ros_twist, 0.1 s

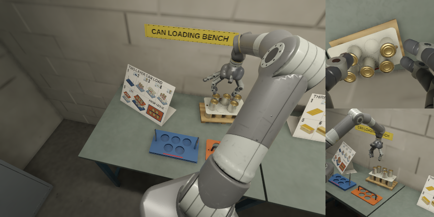R 547 -393 308, -1 1 -100, 66 75 0, 78, tips 0 -56 176, 30 45 178, 0 45 178, -30 125 157. Base. Camera 14 135 927, 62 -18 -76, -28 -96 0

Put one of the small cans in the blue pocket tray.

twist: {linear: {x: 0.106, y: -0.025, z: -0.134}, angular: {x: -0.02, y: 0.01, z: -0.62}}
gripper: {position: 0.068}
thumb: {thumb_x: 0.000, thumb_y: -0.020, thumb_z: 0.000}
index: {index_x: 0.000, index_y: 0.000, index_z: 0.000}
middle: {middle_x: 0.000, middle_y: 0.000, middle_z: 0.000}
ring: {ring_x: 0.000, ring_y: 0.000, ring_z: 0.000}
cmd_vel: {linear: {x: 0.000, y: 0.000}, angular: {z: 0.00}}
